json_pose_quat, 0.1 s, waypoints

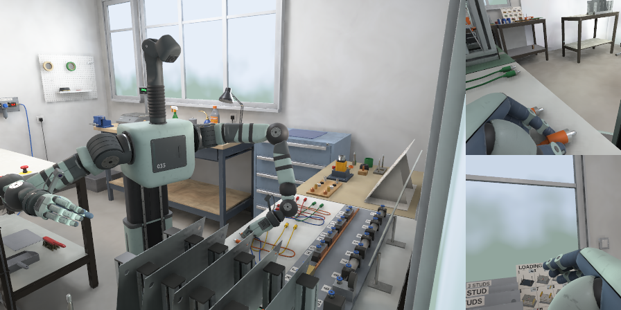R 447 -391 321, 56 72 -41, 81 -37 45, 81, tips 13 -10 103, 18 89 104, 3 90 105, -11 90 102. L 322 208 10, -67 -13 -73, -16 99 -2, 1, tips 15 -30 104, 14 -51 106, 5 -38 52, -9 -35 48. Base. Camera 1183 -559 632, -75 61 -25, 64 77 -1
{"right": {"position": [0.447, -0.391, 0.321], "rotation": [0.106, -0.634, -0.550, -0.534], "gripper": 0.081, "thumb": [0.013, -0.010, 0.103], "index": [0.018, 0.089, 0.104], "middle": [0.003, 0.090, 0.105], "ring": [-0.011, 0.090, 0.102]}, "left": {"position": [0.322, 0.208, 0.010], "rotation": [0.365, 0.070, -0.928, 0.041], "gripper": 0.001, "thumb": [0.015, -0.030, 0.104], "index": [0.014, -0.051, 0.106], "middle": [0.005, -0.038, 0.052], "ring": [-0.009, -0.035, 0.048]}, "base": [0.000, 0.000, 0.000]}

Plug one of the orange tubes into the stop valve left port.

{"left": {"position": [0.328, 0.216, 0.040], "rotation": [0.367, 0.068, -0.927, 0.043], "gripper": 0.000, "thumb": [0.015, -0.045, 0.099], "index": [0.016, -0.035, 0.100], "ring": [-0.009, -0.035, 0.047]}}
